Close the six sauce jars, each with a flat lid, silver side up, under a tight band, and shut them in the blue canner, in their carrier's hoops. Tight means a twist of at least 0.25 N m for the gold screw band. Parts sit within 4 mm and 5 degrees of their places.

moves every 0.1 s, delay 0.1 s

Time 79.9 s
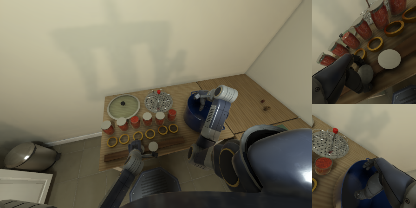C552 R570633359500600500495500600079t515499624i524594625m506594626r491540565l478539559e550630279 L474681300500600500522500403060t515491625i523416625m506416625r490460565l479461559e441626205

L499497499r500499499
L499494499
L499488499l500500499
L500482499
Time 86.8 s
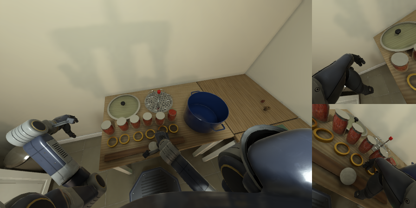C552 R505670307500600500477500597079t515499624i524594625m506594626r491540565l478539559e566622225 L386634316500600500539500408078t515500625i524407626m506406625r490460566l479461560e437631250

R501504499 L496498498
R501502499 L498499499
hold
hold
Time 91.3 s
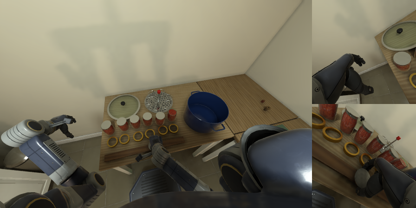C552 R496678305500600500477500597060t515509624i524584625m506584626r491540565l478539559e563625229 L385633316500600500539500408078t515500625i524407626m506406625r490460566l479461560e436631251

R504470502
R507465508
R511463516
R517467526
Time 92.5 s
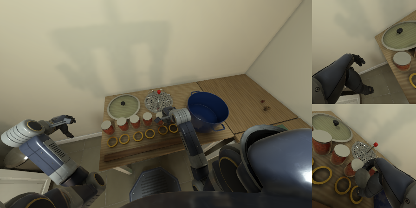C552 R520651344500600500477500597060t515509624i524584625m506584626r491540565l478539559e551633250 L385633316500600500539500408078t515500625i524407626m506406625r490460566l479461560e436631251

R525494536
R521497529
R516504521
R510507513
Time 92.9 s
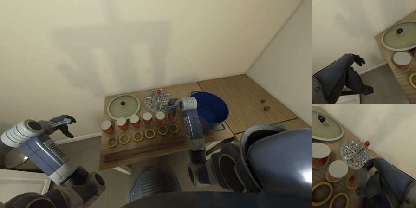C552 R530651358500600500477500597060t515509624i524584625m506584626r491540565l478539559e549633264 L385633316500600500539500408078t515500625i524407626m506406625r490460566l479461560e436631250

R505507506
R502506501
R501504499
hold
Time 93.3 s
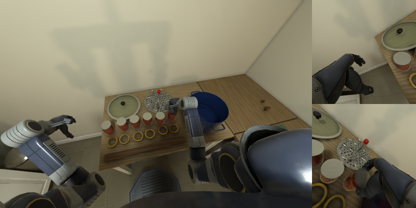C552 R532654361500600500477500597060t515509624i524584625m506584626r491540565l478539559e549633266 L385633316500600500539500408078t515500625i524407626m506406625r490460566l479461560e436631250

hold
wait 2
R501504498
R501508498501500499500
R501510499502500499500
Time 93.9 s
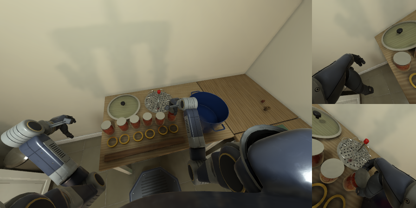C552 R532655361500600500477500597060t515509624i524584625m506584626r491540565l478539559e549633265 L385633316500600500539500408078t515500625i524407626m506406625r490460566l479461560e436631250

R500510500502500499500
R501509499
R501507499
R501505499
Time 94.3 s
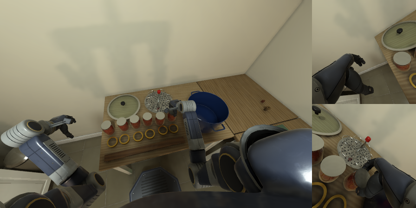C552 R532659361502600502477498597060t515509624i524585625m506584626r491540565l478539559e549633262 L385633316500600500539500408078t515500625i524407626m506406625r490460566l479461560e436631250

R501503499i500499500
hold
Ri500498500
Rm500499500
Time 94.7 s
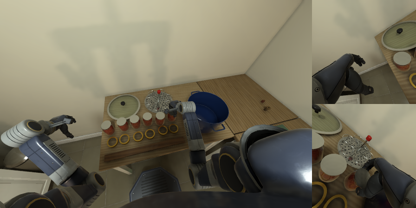C552 R532661361502600502477498597060t515509624i524585625m506584626r491540565l478539559e549633262 L385633316500600500539500408078t515500625i524407626m506406625r490460566l479461560e436631250

Rt500501501
Rt500496501i500503500m500503499 L501499499501500499500
Rt500486500i499513500m500513499 L502498499502499496500
Rt500486499i499516499m500515499 L504496498505499492500
Rt500491499i500510499m500510500 L507493498509498484500
R500498500i500502500 L511491497513497477500
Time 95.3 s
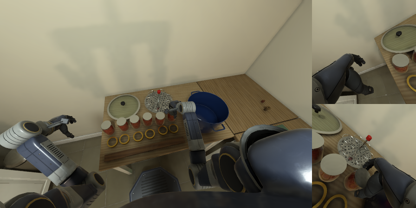C552 R532661361502600502477498597082t515498625i523596625m506595625r491540565l478539559e549633262 L386632316506600504540501408078t515500625i524407626m506406625r490460566l479461560e435631250

R500493500 L515488495518496469500
R499488498500499500500m500499500 L519486494521495462500
R494483494500492500500 L520486494522495459500
R488482490500482500500 L520487495523495460500
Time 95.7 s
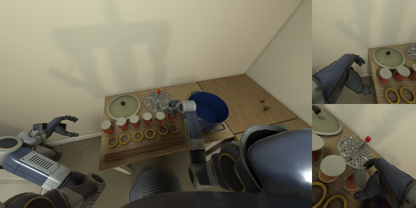C552 R532658361502600502477498597088t515495624i523598625m506599625r491540565l478539559e549633263 L394627315548583529547504412078t515500625i524407626m506406625r490460566l479461560e436631249

R482485485500469500500 L519489495521495464500
R478490480499458500500 L519491496518496469500
R475493478499452500500 L516493497515497474500
R473496476499449501500 L512495497511498480500
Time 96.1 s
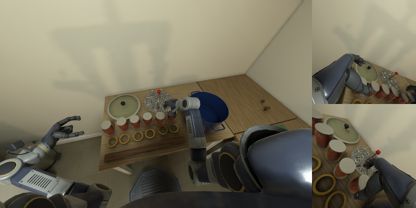C552 R524652355501600502437499578088t515495624i523598625m506598625r491540565l478539559e549633266 L404620315578534552555502416078t515500625i524407626m506406625r490460566l479461560e445633241

R472499476499448501500 L509496497508498486500
R472500476499448500500 L506498498505499491500
R472500476499448500500 L503499499
R473500477499448500500 L501499499501500499500
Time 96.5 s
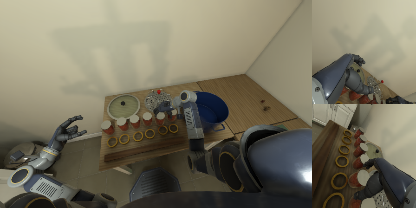C552 R510651344500600502400500501088t515495624i523598625m506598625r491540565l478539559e549630280 L408618314582507557557500418078t515500625i524407626m506406625r490460566l479461560e450633234

R473500477499449499500
R474499478499451499500
R476499480499457500500e494486529
R479499482499464500500e501485528
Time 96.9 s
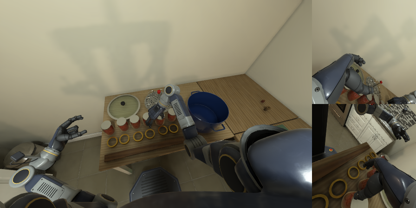C552 R500651335500600501422500438088t515495624i523598625m506598625r491540565l478539559e547626290 L408618314582507557558500418078t515500625i524407626m506406625r490460566l479461560e451633234

R485500484500471500500e505485526
R489500488500477500500e503487522
R492499492499484500500e500490516
R495499494499490500500e499493510
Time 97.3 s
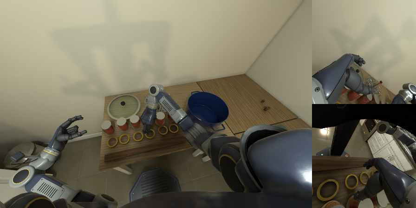C552 R492651329500600501459501409088t515495624i523598625m506598625r491540565l478539559e548620301 L408618314582507557558500418078t515500625i524407626m506406625r490460566l479461560e451633234

hold
hold
hold
Lt500501500i500499500
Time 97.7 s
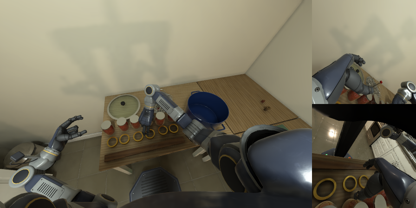C552 R490651327500600500467500406088t515495624i523598625m506598625r491540565l478539559e548618304 L408618314582507557558500418078t515500625i524407626m506406625r490460566l479461560e451633234

Lt500503500i499496500m500498500r500501505l500500501
Lt500507500i498492500m499494500r499498527l501502514
Lt500510499m498490500r497472550l499490538
Lt500508499i498493499m498490500r497439548l494458546
Lt500505499m499493500r499441526l491438528
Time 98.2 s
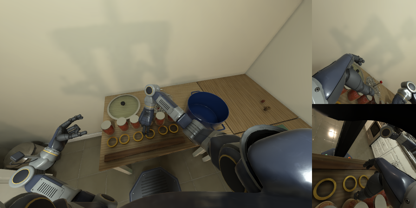C552 R490651327500600500467500406088t515495624i523598625m506598625r491540565l478539559e548618304 L408618314582507557558500418093t515507624i522399625m505400626r489457596l480463578e451633234

Lr500466505l495450505
Lr500486498l499476494
Lr500492499l500490495
R500503499
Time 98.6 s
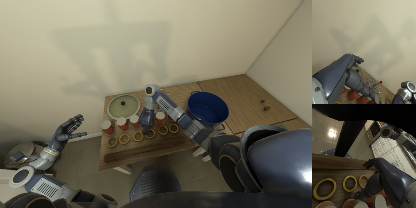C552 R490651327500600500467500406088t515495624i523598625m506598625r491540565l478539559e548618304 L408618314582507557558500418096t515512623i521396625m504394626r488399622l472402606e451633234

R500509499e503499501
R501518499501499500500e506499501
R501528499e505501499
R500533499500500501500
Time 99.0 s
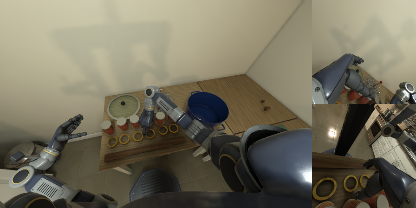C552 R490655327501600500467500405088t515495624i523598625m506598625r491540565l478539559e549618304 L408618314582507557558500418096t515512623i521396625m504394626r488393622l472396602e451633234

R500532499
R500524499
R500515499
R500507499
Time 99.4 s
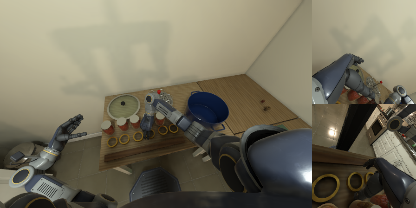C552 R490670327500600500467500405088t515495624i523598625m506598625r491540565l478539559e549620302 L408618314582507557558500418096t515512623i521396625m504394626r488393622l472396602e451633234

R501503499
R501501500
hold
hold
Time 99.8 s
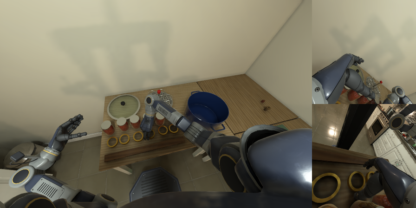C552 R490671327500600500467500405088t515495624i523598625m506598625r491540565l478539559e549620301 L408618314582507557558500418096t515512623i521396625m504394626r488393622l472396602e451633234

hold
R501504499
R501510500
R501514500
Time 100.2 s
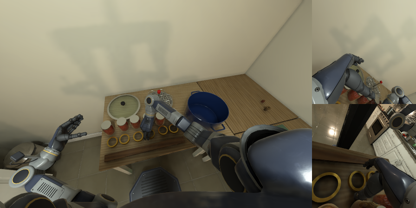C552 R490673327500600500467500405088t515495624i523598625m506598625r491540565l478539559e549620301 L408618314582507557558500418096t515512623i521396625m504394626r488393622l472396602e451633234

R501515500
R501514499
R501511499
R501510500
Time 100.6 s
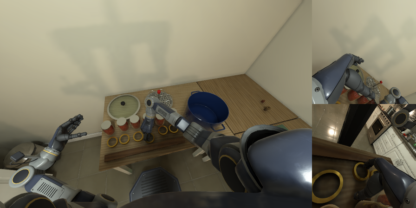C552 R490678328499600499468499405088t515495624i523598625m506598623r491540565l478539559e548620302 L408618314582507557558500418096t515512623i521396625m504394626r488393622l472396602e451633234

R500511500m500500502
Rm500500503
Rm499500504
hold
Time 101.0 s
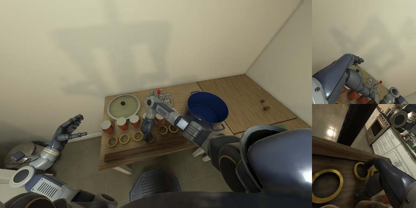C552 R489679328497600497468497405088t515495624i523598625m507598623r491540565l478539559e547619303 L408618314582507557558500418096t515512623i521396625m504394626r488393622l472396602e450633235

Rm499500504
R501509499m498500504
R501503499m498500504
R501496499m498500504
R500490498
